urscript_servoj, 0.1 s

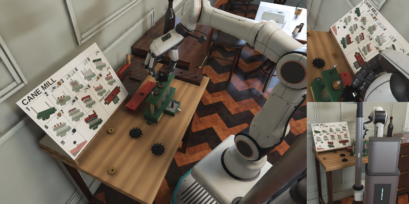R joints 6 -6 102 12 87 -101, 512 90 211, -1 3 -100, 46 89 2, 33, tips 23 41 175, 32 95 177, 9 96 177, -14 61 79, -31 60 72. Torso joints 379. Camera -29 578 792, 53 -43 -73, -63 -78 0
servoj([0.1100, -0.1036, 1.7846, 0.2121, 1.5145, -1.7693])
rq_move(194)
set_thumb([0.023, 0.041, 0.175])
set_index([0.032, 0.095, 0.177])
set_middle([0.009, 0.096, 0.177])
set_ring([-0.014, 0.061, 0.079])
set_little([-0.031, 0.060, 0.072])
set_torso([0.379])

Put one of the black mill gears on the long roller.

servoj([0.1090, -0.1057, 1.8369, 0.2431, 1.4596, -1.7797])
rq_move(231)
set_thumb([0.024, 0.061, 0.169])
set_index([0.032, 0.086, 0.175])
set_middle([0.009, 0.086, 0.173])
